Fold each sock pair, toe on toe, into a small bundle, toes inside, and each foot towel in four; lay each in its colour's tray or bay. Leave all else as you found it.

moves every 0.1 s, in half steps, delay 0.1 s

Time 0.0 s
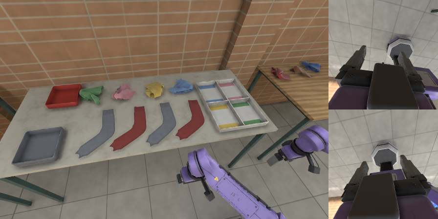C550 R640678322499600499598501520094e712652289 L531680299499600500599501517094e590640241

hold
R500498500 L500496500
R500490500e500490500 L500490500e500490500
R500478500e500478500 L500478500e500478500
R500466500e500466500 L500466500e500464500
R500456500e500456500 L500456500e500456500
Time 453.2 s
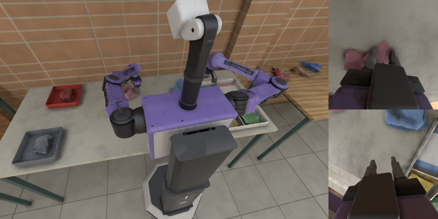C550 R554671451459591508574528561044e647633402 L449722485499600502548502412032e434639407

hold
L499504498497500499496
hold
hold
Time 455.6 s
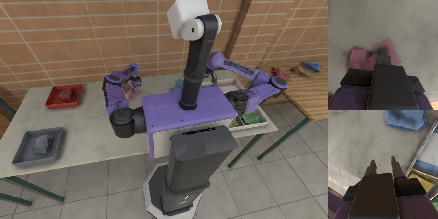C550 R554671452459591508574528561044e647633403 L449722485499600502548502412000e434639407

hold
hold
L500504500500500500495
hold
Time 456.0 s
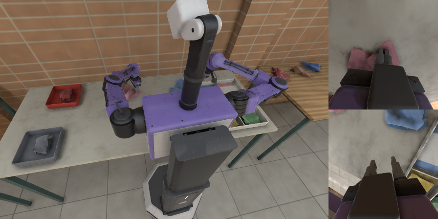C550 R554671452459591508574528561044e647633403 L449722486499600501548502412000e435639407

hold
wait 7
L499494498500500500514
L499484498500500500510
L497472499
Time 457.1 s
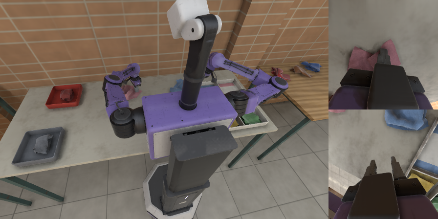C550 R554671452459591508574528561044e647633403 L449722485499600501548502412000e434639407

L498464501499500498505
L497464499e487488495
L497470499500498500510
L494476500500488500500
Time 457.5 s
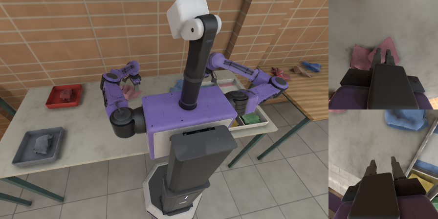C550 R554671452459591508574528561044e647633403 L448716485500600501548501412022e432635406

L488482503500478500506
L486486502500470500500
L481488501498466501507
L478488500500466500500
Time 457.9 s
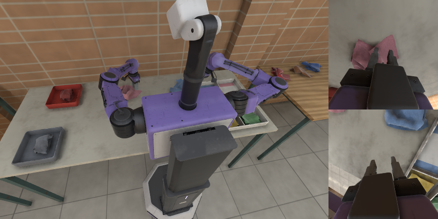C550 R554671452459591508574528561044e647633403 L447713486499600501557502418028e431634406

L478488500500466500506
L478488498500466500500
L478488498500466500507
L478490498500466500500
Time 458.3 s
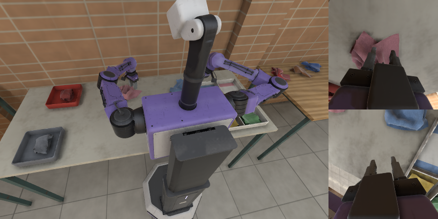C550 R554671452459591508574528561044e647633403 L443711485499600501573501432041e430632406

L481494501500466500506
L485496500500466500500
L489496500500468500500
L494498500500478500500e498502501
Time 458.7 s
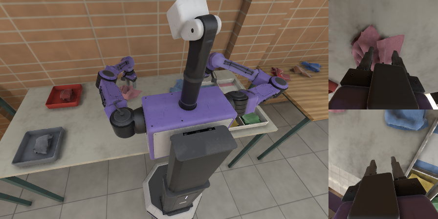C550 R554671452459591508574528561044e647633403 L439710485499600501586501448054e429631405

L498498501500488500500
hold
hold
hold
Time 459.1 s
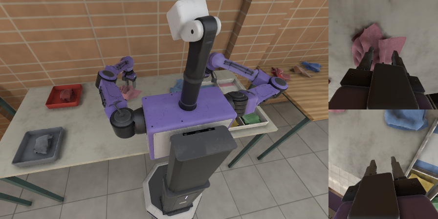C550 R554671452459591508574528561044e647634403 L439710485499600501591502458054e429631405

L499508498500494500503
L497514499500486500496
L494524500500480500500
L494526502500480500500
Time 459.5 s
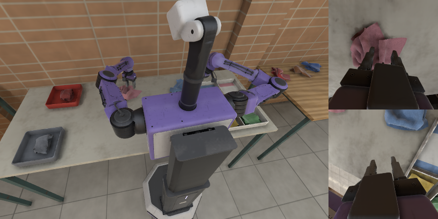C550 R554671452459591508574528561044e647634403 L438712485499600501593502463050e430632405

L494528500500480500500
L496526502500480500500
L498526501500486500500
L501526502500492500503
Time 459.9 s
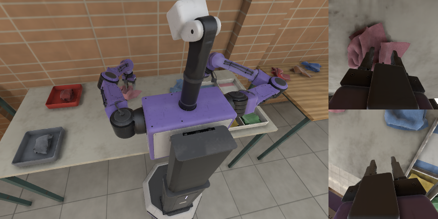C550 R554671452459591508574528561044e647634403 L437716486499600500596501474050e431634406

L500526500
L498524501500500500496
L500520500
L500516500
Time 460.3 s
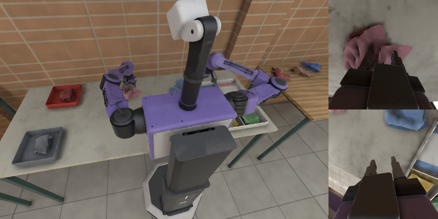C550 R554671452459591508574528561044e647634403 L437720486499600500597501475048e433636407

hold
hold
hold
L500500500500500500490
L500500500500500500490
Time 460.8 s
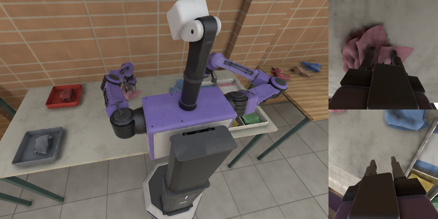C550 R554671452459591508574528561044e647634403 L437722486499600500597501475048e434638407

L500500500500500500490
hold
L499500498500500500494
hold
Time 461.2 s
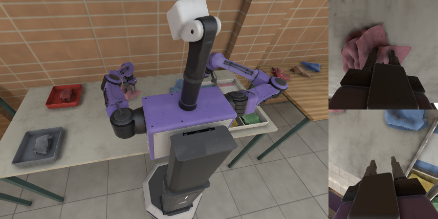C550 R554671452459591508574528561044e647634403 L438722486499600500597501475037e434638407

hold
hold
L500500500500500500490
L500500500500500500490
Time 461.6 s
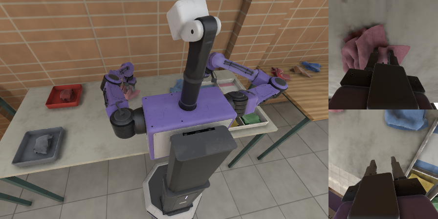C550 R554671452459591508574528561044e647634403 L437722486499600500597501475031e433638407

L500500500500500500503
hold
L500500500500500500490
L500500500500500500490
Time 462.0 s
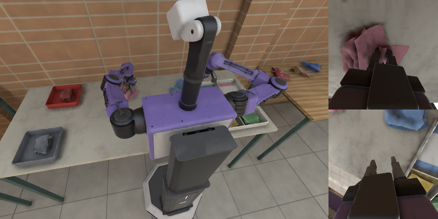C550 R554671452459591508574528561044e647634403 L437722486499600500597501475024e433638407

hold
hold
L500500500500500500494
hold
hold
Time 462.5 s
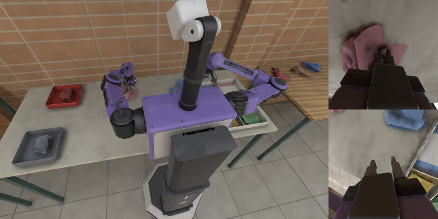C550 R554671452459591508574528561044e647634403 L437722486499600500597501475008e433638407

hold
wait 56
L499492498
L497480499
L497466497
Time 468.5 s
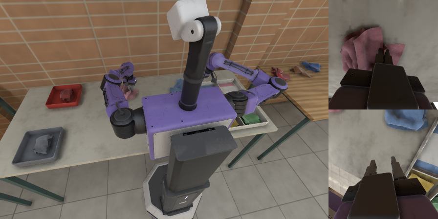C550 R554671452459591508574528561044e647634403 L437721485499600500597501475007e433637407

L496458495500500500495e478476489
L495452493
L493450494502500499500
L495444493506500500500
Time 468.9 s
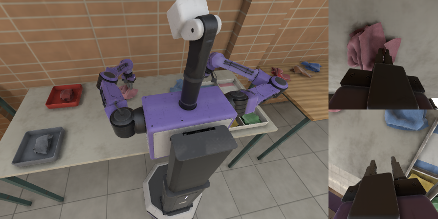C550 R554671452459591508574528561044e647633403 L437712485499600500597501475007e429632405

L499436492511500500500
L498426490513500501500
L497420486515500500500e452446463
L497414488515500500500e455450458
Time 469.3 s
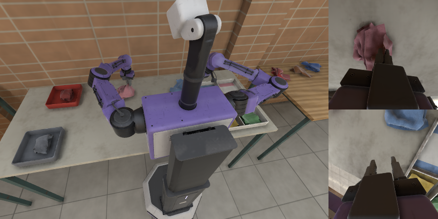C550 R554671452459591508574528561044e647633403 L436700483498600508597504476007e421622399

R500500500501498502500 L497412488515500500500e459454458
R498500501506496504500 L496408491515500500500e466452460
R498500501512492508500 L494408490515500500500e468458459
R494500500515490509500 L494404490515500500500
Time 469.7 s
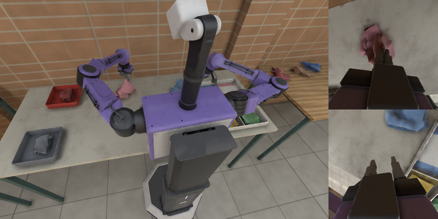C550 R553671452457590509573528563044e647633402 L435686482498599517597506476007e415616394

R491502499515488511500 L495402489515500500500
R485504500517488510500 L498402490515500500500
R482504499517488510500 L500404489515500500500
R480502499517488510500 L501406487515500500500e481470460
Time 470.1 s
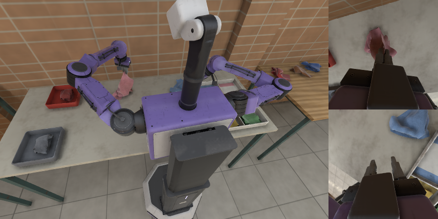C550 R552671452451586515566526570044e649632398 L435669480498596526597509477007e411608386

R480504498515488511500 L500408485515500500500e481474460
R478504498516488513500 L505412485515500500500e485476463
R474506500516488513500 L509414485513500501500e492474469
R472506501518488512500 L519416488513500499500
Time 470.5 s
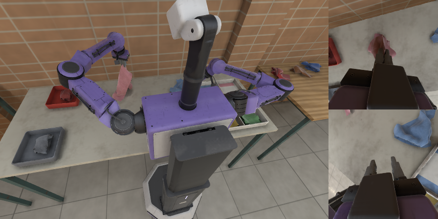C550 R548672451444581519559523577044e650632396 L435653477498593536597511478007e408603379

R470506501517488510500 L526414489513500499500
R470506501517488510500 L535414490513500499500
R472504501515488511500 L539418488511500500500
R480504499 L529442490507500501500
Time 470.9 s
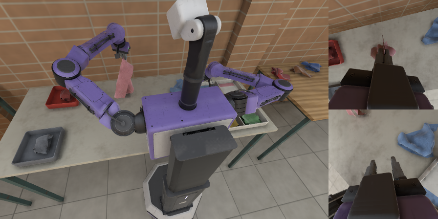C550 R542673452436574523551518584044e650633397 L441637475498590544597513479007e408596375

R491502499506496504500
hold
hold
hold
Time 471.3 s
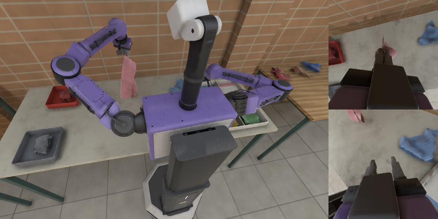C550 R541673452435572523549516586044e650633397 L443633475497589545597513479007e409594374

R489502500506496504500 L517474493506500500500e498496496
R480504499510492509500 L536446487511500500500e505484491
R474506500515488511500 L550426484513500501500e511474489
R476506499515488511500 L554424484513500501500e518470491
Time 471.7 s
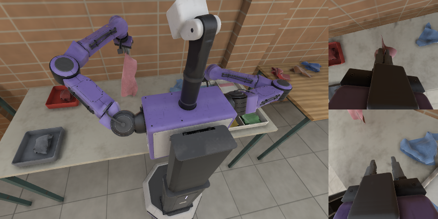C550 R538674452431568524545514588044e649634397 L447626473497587549597514480007e410592373

R476506499517488510500 L554428484511500500500e518470492
R476506499517488510500 L552436485513500499500
R476504499517488510500 L549446488513500499500
R480502499515488511500 L548456491513500501500
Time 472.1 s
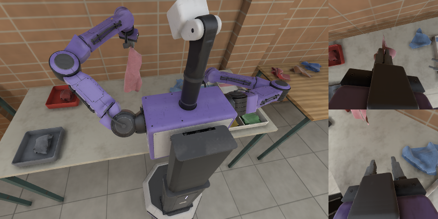C550 R534675452426562525538508592044e649635398 L455615471497584555597516481007e412588372

R483502501515488511500 L546464492
R487504501515490511500 L546470492
R492502501512492508500 L548476491
L546480492
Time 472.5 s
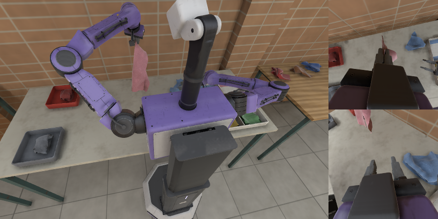C550 R531675451420555525531502595044e649636398 L464609469497581559597517482007e416584371

L540484492
L530488494e514494507
hold
hold
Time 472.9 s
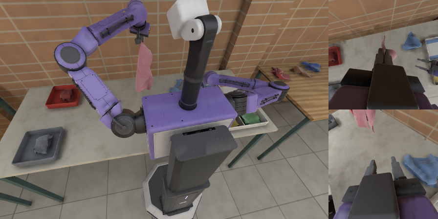C550 R531675452419554525530500595044e649636398 L471606468497581559597517482007e420581373

hold
L500500500
hold
hold
